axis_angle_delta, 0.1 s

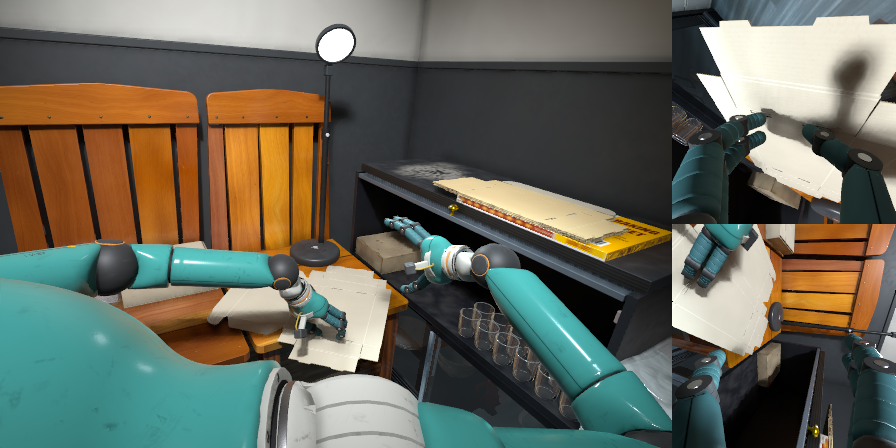R 683 -277 279, 73 58 -35, 23 27 93, 126, tips 0 -75 146, 12 74 147, -12 74 147. L 689 -131 56, 39 -37 -84, 17 93 -33, 39, tips 0 29 145, 12 -28 147, -12 -28 147. Base. Camera -41 -242 626, 92 13 -37, 17 -98 5

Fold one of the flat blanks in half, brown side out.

right position: 0.0 0.0 0.0; thumb: 0.0 0.0 0.0; index: 0.0 0.0 0.0; middle: 0.0 0.0 0.0
left position: -0.4 -0.1 -0.1; rotation: -0.15 0.98 0.14 0.2; gripper: 4.0; thumb: 0.0 0.0 0.0; index: 0.0 0.0 0.0; middle: 0.0 0.0 0.0
